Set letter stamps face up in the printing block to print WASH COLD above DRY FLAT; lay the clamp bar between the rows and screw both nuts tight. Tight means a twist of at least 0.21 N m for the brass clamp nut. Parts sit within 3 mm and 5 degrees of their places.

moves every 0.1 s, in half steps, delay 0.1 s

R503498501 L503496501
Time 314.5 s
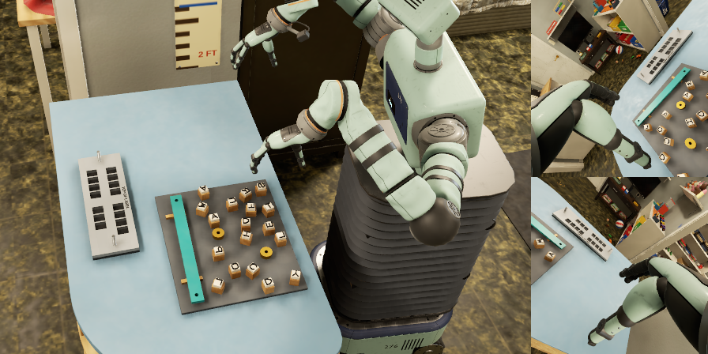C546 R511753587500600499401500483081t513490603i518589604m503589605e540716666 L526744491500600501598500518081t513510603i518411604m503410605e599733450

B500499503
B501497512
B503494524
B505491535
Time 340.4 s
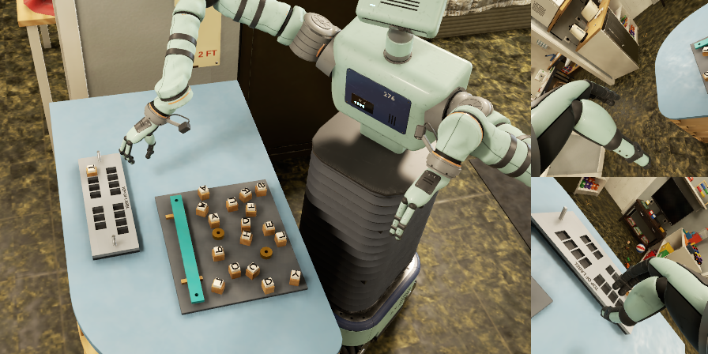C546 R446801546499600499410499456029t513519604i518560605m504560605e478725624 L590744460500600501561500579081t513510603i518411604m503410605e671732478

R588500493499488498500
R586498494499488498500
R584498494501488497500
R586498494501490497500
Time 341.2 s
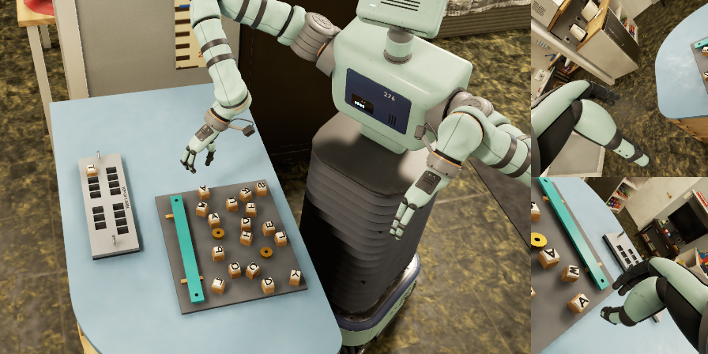C546 R484801542500600499419499441029t513518604i518560605m504560605e478722620 L590744460500600500561500579081t513510603i518411604m503410605e671732478

R581498491501490497500
R581496491502488499500
R578500494500490500500
R568504497499492498500
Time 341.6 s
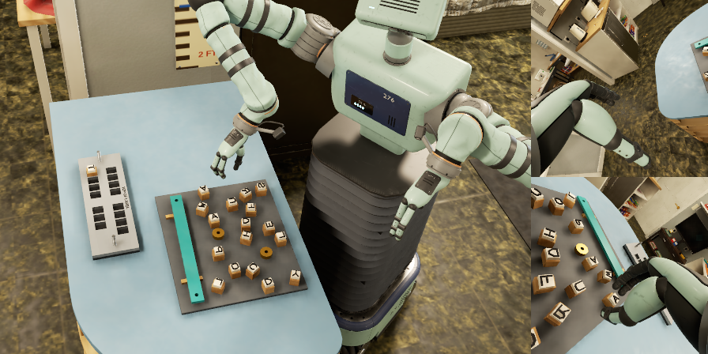C546 R502802540500600500424500435029t513518604i518560605m504560605e480719608 L590744459500600501561500579081t513510603i518411604m503410605e671733478

R549510497
R533512498
R517506501
R505500503
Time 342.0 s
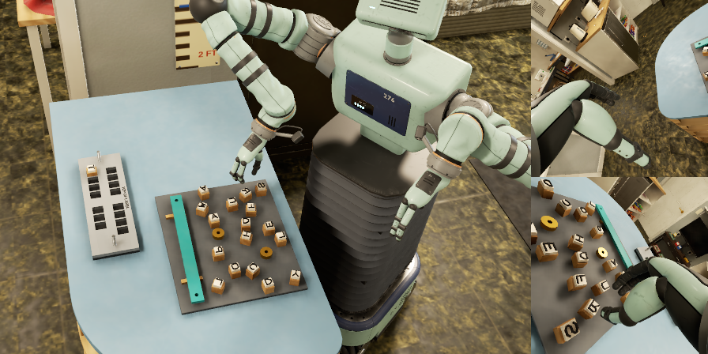C546 R512804539501600500426500433029t513518604i518560605m504560605e482719598 L590744459500600501561500579081t513510603i518411604m503410605e671733478

hold
hold
hold
R501498502
hold
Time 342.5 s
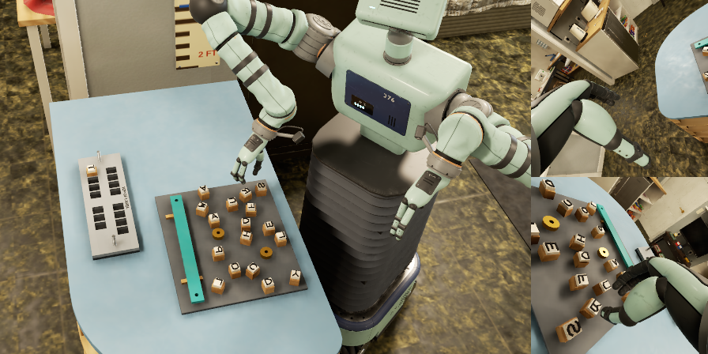C546 R512804539501600500426500433029t513518604i518560605m504560605e482720597 L590744459499600501561500579081t513510603i518411604m503410605e671733478

R499500503
hold
hold
hold
R501506502
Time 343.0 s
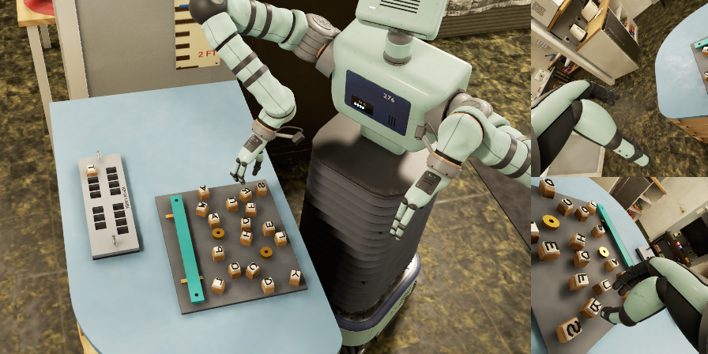C546 R512804539501600500426500433029t513518604i518560605m504560605e482720597 L590744459500600501561500579081t513510603i518411604m503410605e671733478

R501516502
R498526501499498503500
R498532501
R499534503
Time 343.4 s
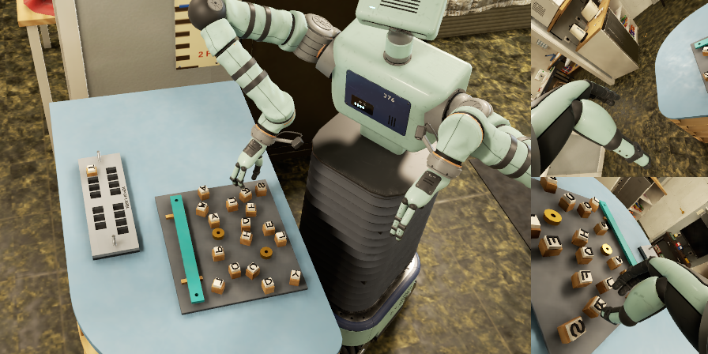C546 R512809539500600500427500432029t513518604i518560605m504560605e482722595 L590744459500600501561500579081t513510603i518411604m503410605e671733478

R499534504
R501526504
R501518504
Re500504494
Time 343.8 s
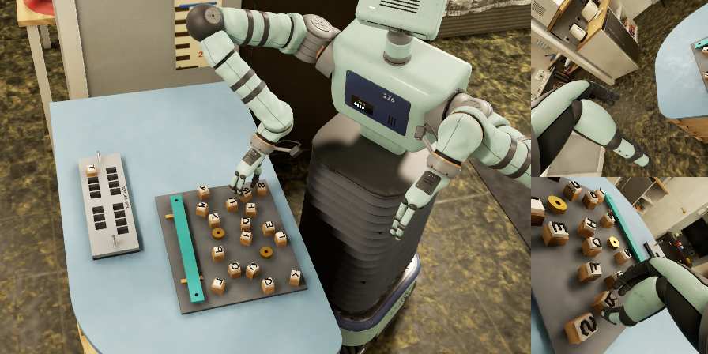C546 R511816539500600499427499432029t513518604i518560605m504560605e481727591 L590744459500600501561500579081t513510603i518411604m503410605e671733478

R501500502
hold
hold
hold
R499500503
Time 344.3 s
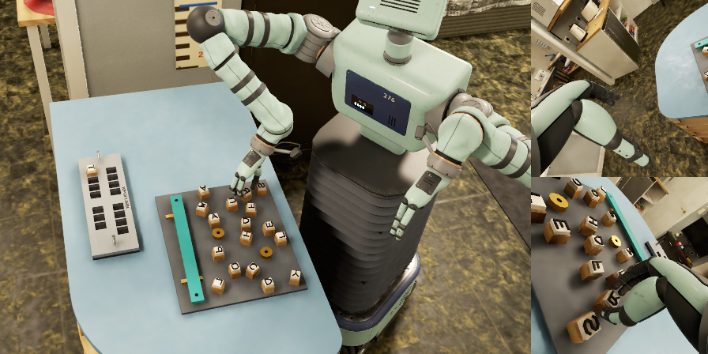C546 R512817539500600499427499432029t513518604i518560605m504560605e481728590 L590744459499600501561500579081t513510603i518411604m503410605e671733478

R499502503499500498500e503496497
R501504502e507490489
R501506504e511488482
R501508502e513490481
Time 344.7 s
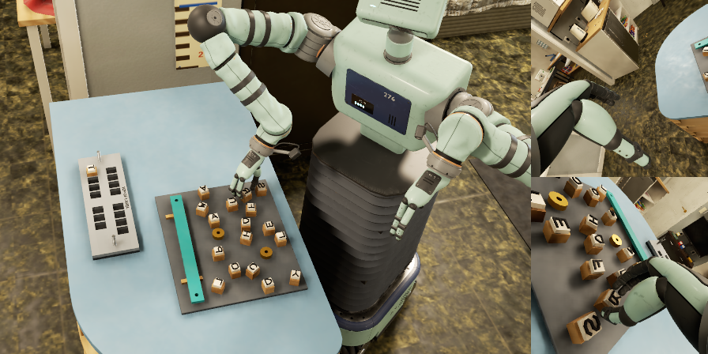C546 R511819539501600499427500432029t513518604i518560605m504560605e482727589 L590744460499600501561500579081t513510603i518411604m503410605e671732478

R498504501500502500500e512490484
hold
hold
hold
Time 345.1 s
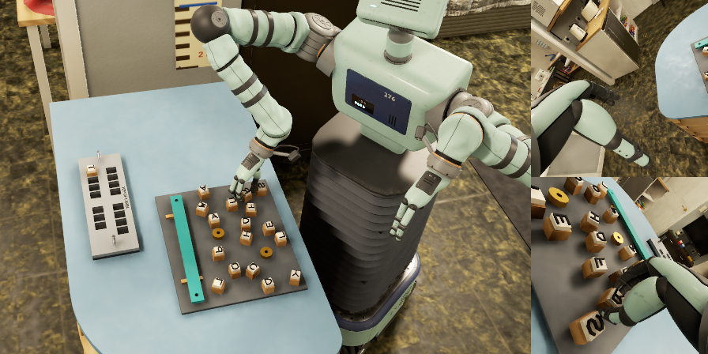C546 R511820539501600499426500433029t513518604i518560605m504560605e484725586 L590744459499600501562500579081t513510603i518411604m503410605e671732478

Rt500505500i500495500m499495500
hold
hold
Rt500501500i500499500m500499500
Rt500508498i500496499m501498499
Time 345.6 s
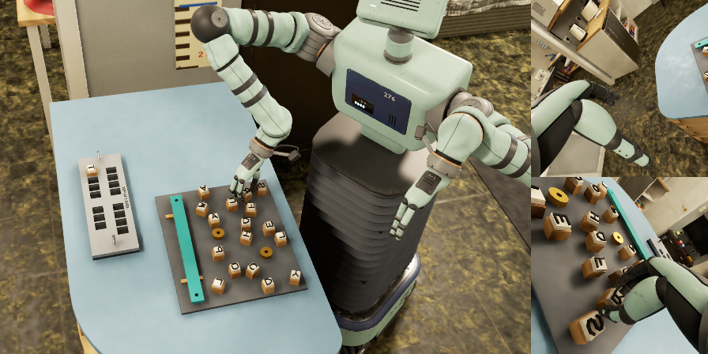C546 R511820539501600499426500433023t513521605i518557605m503557605e484725586 L590744459499600501561500579081t513510603i518411604m503410605e671732478

Rt501515496i499491497m501496498
Rt502521493i499487496m500493497
Rt502519494
Rt502519494i500487496m500493498
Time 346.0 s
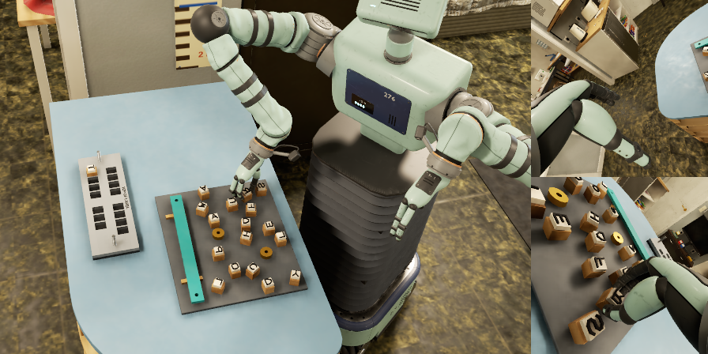C546 R511820539501600499426500433021t513522604i517556605m504556605e484725586 L590744459499600501561500579081t513510603i518411604m503410605e671732478

hold
hold
hold
R503482501
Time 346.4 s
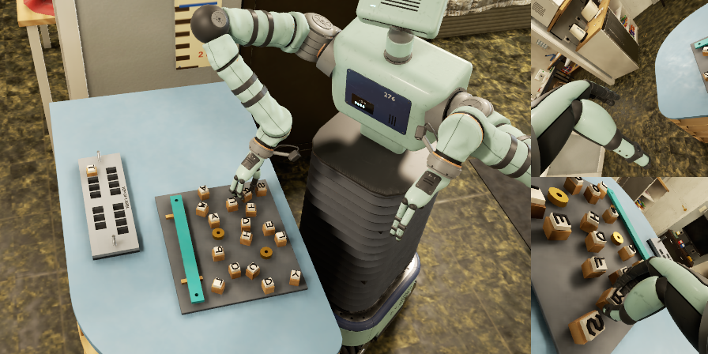C546 R511820539501600499426500433021t513523604i518556605m503556605e484725586 L590744459499600501561500579081t513510603i518411604m503410605e671732478

R503466501
R499448503
R489436499
R465448490500504500500
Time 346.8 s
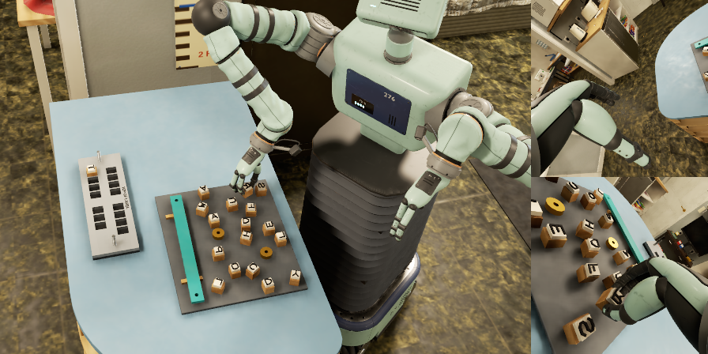C546 R511813539501600499426500433021t513522604i518556605m503556605e485720590 L590744459499600501561500579081t513510603i518411604m503410605e671732478

R440468481500510500500
R426486477500512500500
R422496479500512500500
R422498479501512502500
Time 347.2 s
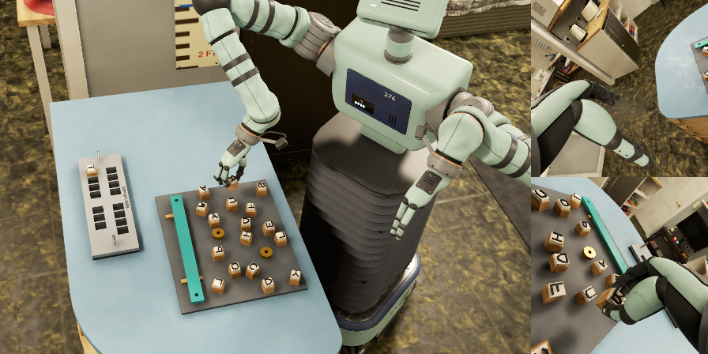C546 R499806535501600499422500437021t513522604i518556605m503556605e483716599 L590744460499600501561500579081t513510603i518411604m503410605e671732478

R419498477501512502500
R417496478499510503500
R418496480498510501500
R418496480498512501500
